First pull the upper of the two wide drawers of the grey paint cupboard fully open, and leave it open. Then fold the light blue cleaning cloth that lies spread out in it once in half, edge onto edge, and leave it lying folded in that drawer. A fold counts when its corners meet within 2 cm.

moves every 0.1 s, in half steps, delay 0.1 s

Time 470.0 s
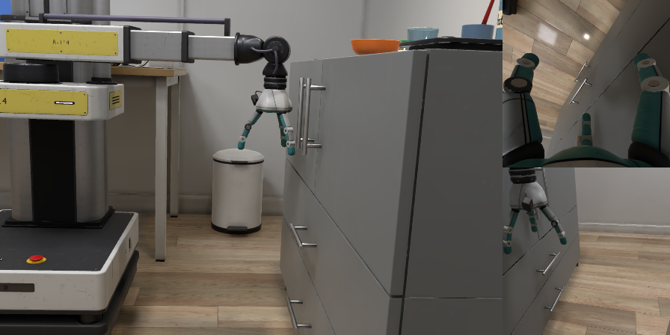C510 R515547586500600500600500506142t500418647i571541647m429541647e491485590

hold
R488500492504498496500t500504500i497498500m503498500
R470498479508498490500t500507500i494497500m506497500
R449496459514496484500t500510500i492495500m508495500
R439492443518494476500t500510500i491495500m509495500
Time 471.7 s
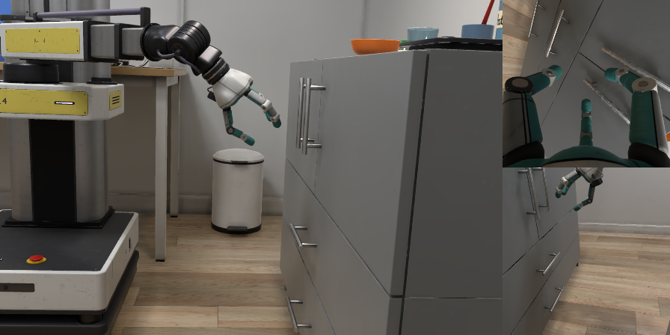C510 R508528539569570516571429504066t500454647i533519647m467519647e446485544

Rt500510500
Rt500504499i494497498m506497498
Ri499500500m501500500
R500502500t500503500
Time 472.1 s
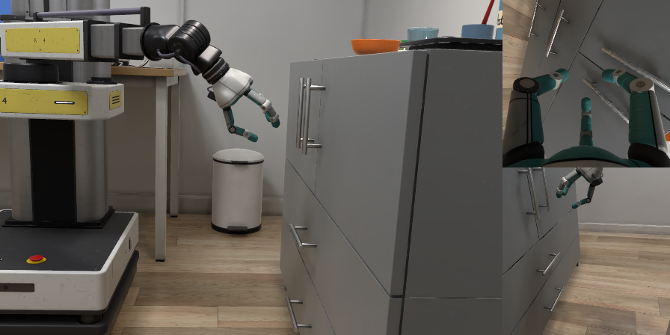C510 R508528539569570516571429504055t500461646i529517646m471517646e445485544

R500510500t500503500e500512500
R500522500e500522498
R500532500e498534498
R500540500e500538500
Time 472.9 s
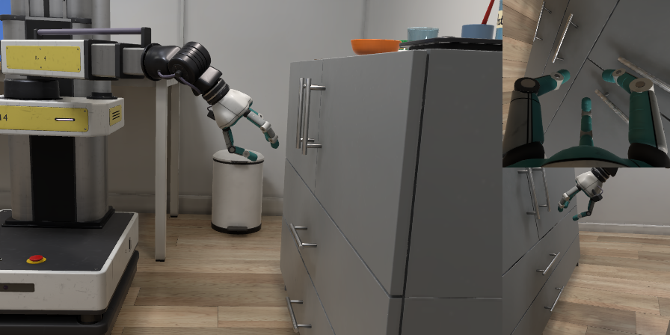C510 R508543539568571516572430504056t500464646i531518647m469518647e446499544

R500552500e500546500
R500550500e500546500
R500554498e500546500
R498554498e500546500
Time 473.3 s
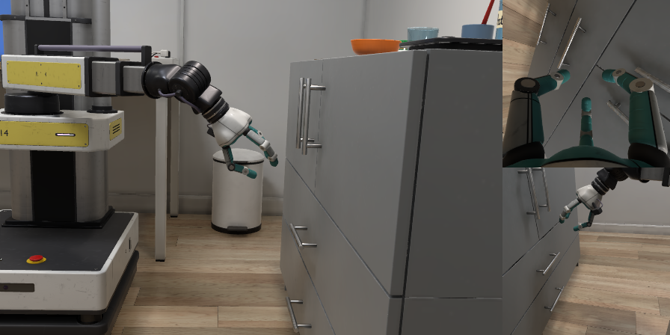C510 R508553539568571516572430504056t500464646i531518647m469518647e446509544

R500554500e500546500
R500552502e500546500
R500552500e500546500
R500554500e500546500
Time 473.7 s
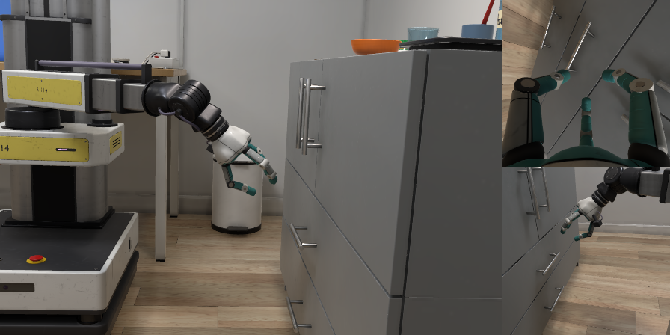C510 R508563539568571516572430504056t500464646i531518647m469518647e446519544

R500552500e500546500
R500554500e500546500
R498552500e500546500
R500552500e500546500
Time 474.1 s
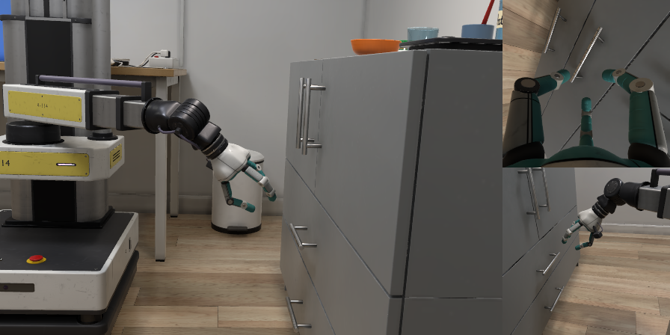C510 R508573539568571516572431504056t500464646i531518647m469518647e446529544

R500552500e500546500
R500552500e502546500
R500550500e500546500
R500544500e496546498
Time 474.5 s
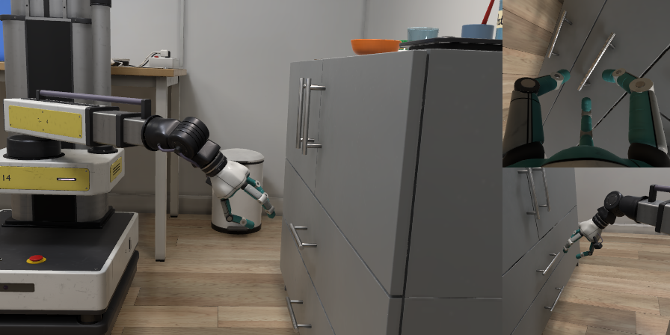C510 R508582539568571516572430504056t500464646i531518647m469518647e446539544

R500534500e496540498
R500522500e496526500
R500510500e500512500
hold
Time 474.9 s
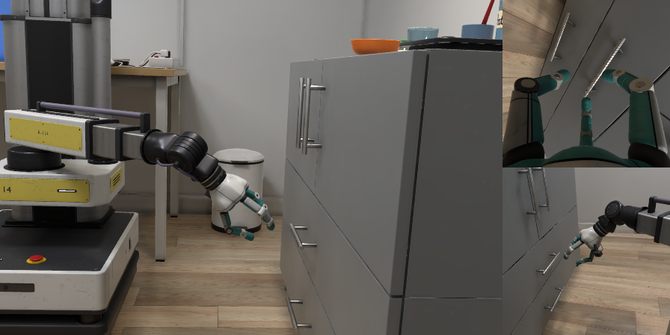C510 R508588539570570516570429504056t500464646i531518647m469518647e445545544

hold
R530504497500500504500
R558510495500500506500
R572512497500500508500
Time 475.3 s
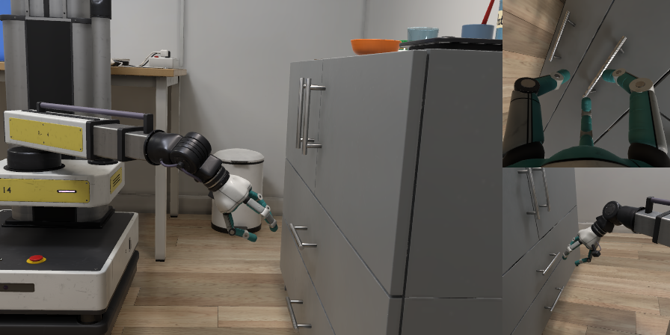C510 R514589539568572516572431504056t500464646i531518647m469518647e452545543

R564510503500500508500t500501500i499500499m500500499
R556514503500500510500
R546518503498500514500i498499500m502499500
R538520501498500516500i499499500m501499500
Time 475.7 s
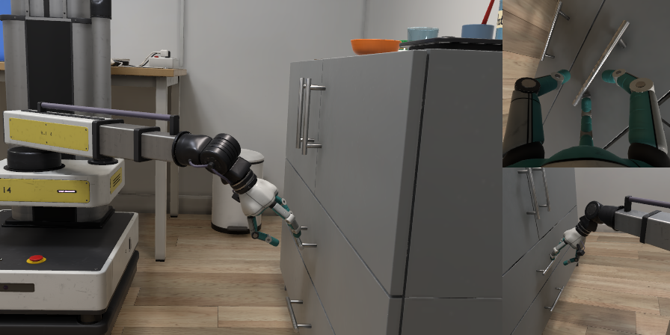C510 R526592539562577516577437504054t500465646i530518646m470518646e466545542

R530522501498500518500t500506499i493495498m508495498
R522520502500500516500t500501500i499499500m501499500
R516514502500500514500t500503500i497498500m503498500
R510510500500500510500m501499500
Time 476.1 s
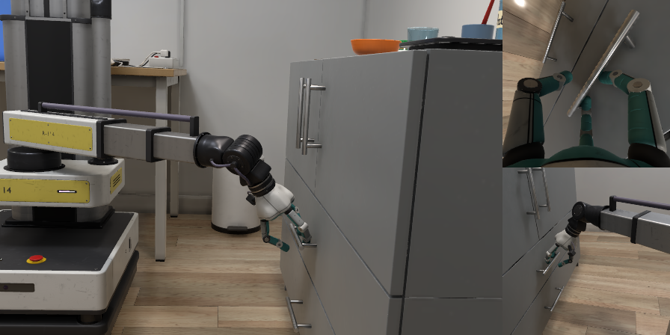C510 R531596539553583516584446504046t500467646i527515646m475516646e476545542

R506506500500500506500t500509498i490494497m509494497
Rt500517494i479488490m518488491
R502502500t500522491i473485486m524484487
Rt500495503i508504504m492503504
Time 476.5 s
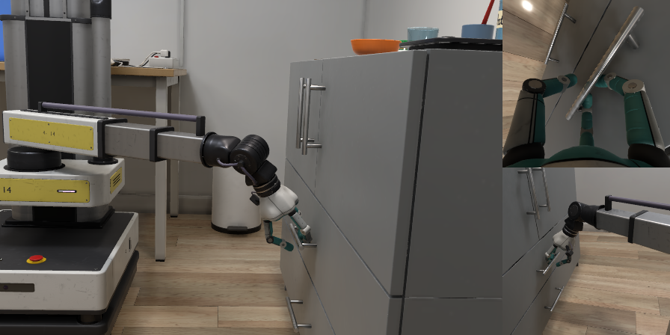C510 R532597539551585516585448504013t500484641i511508641m490507640e479544542

Rt500490506i509504506m489505507
Ri509503506m491504507
Ri499499502m499500502
Rm502498501
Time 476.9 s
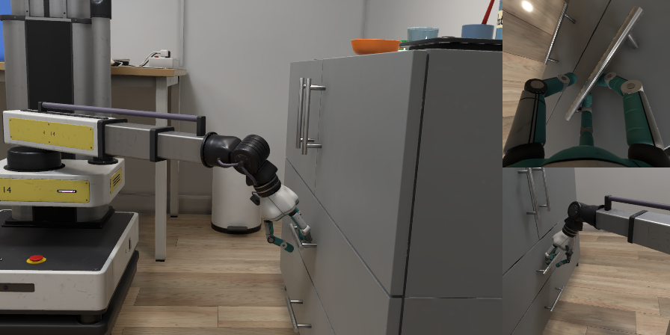C510 R531597539551585516585448504030t500474647i518511646m483511646e479544542

R500502500500500500500i496497500m503497500
Ri496497500
Ri495497500m504497500
Ri495497500
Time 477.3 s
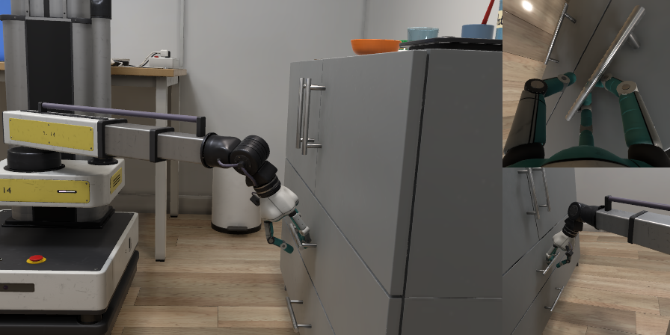C510 R531597539551585516585448504024t500473647i514508647m486508646e479545542

Ri495497500m504498501
Ri495497499m504498500
Ri494496499m504497500
Ri494496499m505497500
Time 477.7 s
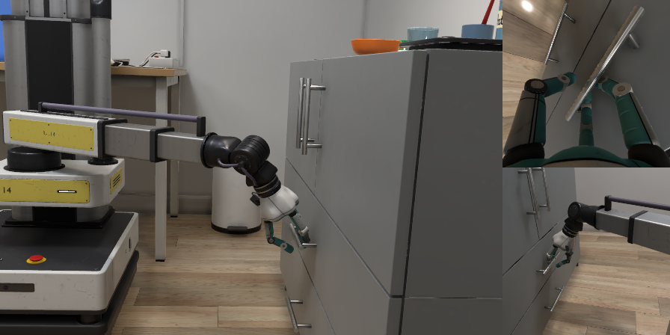C510 R531597539551585516585448504017t500474647i510507647m490506647e479545542

Rm505497500
Ri495496499m505497500
Rt500506498i493494495m506496496
Rt500516494i482488487m517490487
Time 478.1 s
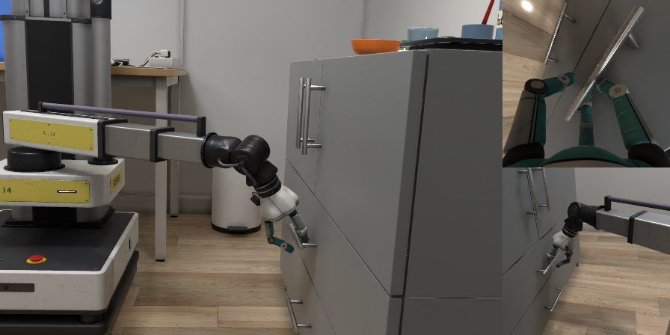C510 R532597539551585516585448504012t500475647i507505648m493504648e479545542

Rt500523489i473483476m526485477
Rt500520490i471483475m527485476
Ri471484476
hold
Rm527488478
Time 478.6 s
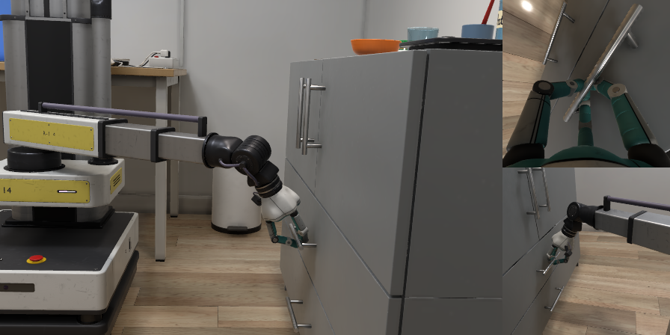C510 R532597540551585516585448504000t500489641i505501646m495500644e479545542

hold
hold
Ri471485476
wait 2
R486500498t500511494
R476500496
R458500497m528487478
R438500495i471483474
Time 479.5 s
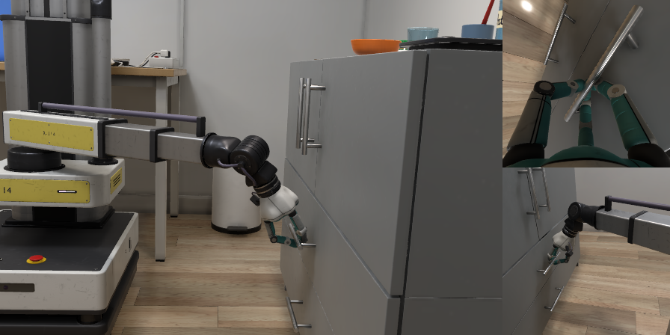C510 R530597540551585516585448504000t500491641i505504647m495502645e477545542

R410498494t500510494i470481474m529484476
R390498492
R380500492502498502500
R374500490504496502500t500512493m529487477
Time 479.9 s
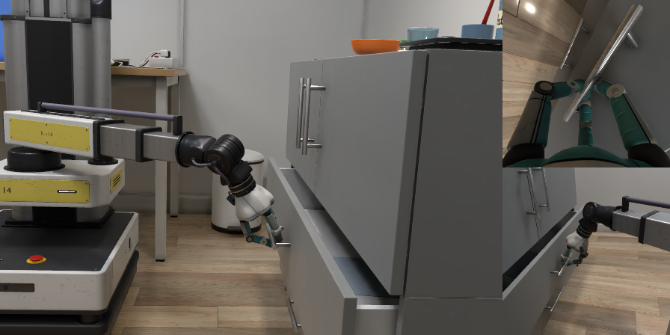C510 R511597538550585516585448504000t500490641i505502646m495500645e460545542

R370500490506496502500
R368500490506496504500m529487476
R368500490506496504500
R370500490506496504500
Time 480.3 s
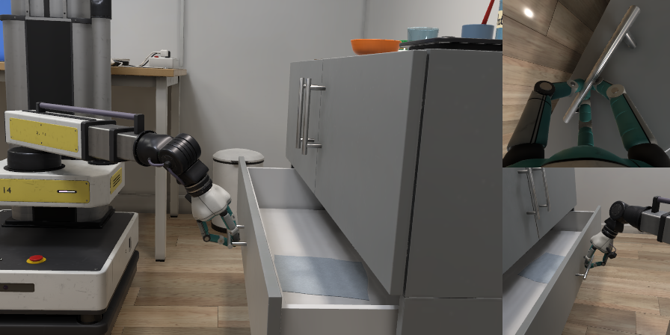C510 R486597537549585521586449505000t500490642i505502647m495500645e437545540

R370500490506496504500i469483473m529487476
R370500490506496504500
R368500490506496504500
R372500490506496504500
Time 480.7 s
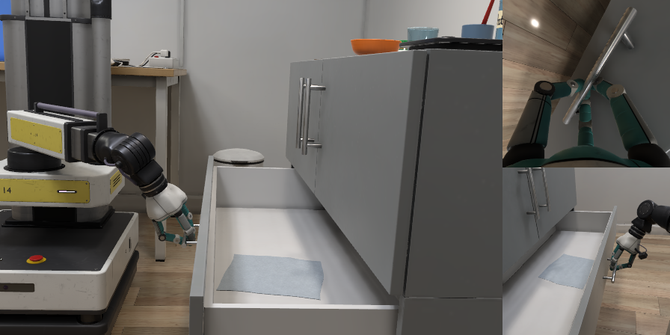C510 R460597536546585526587451504000t500490642i505502647m496500645e415545538

R390500492504498504500m530488476
R412500494504498504500
R436500495
R454500497
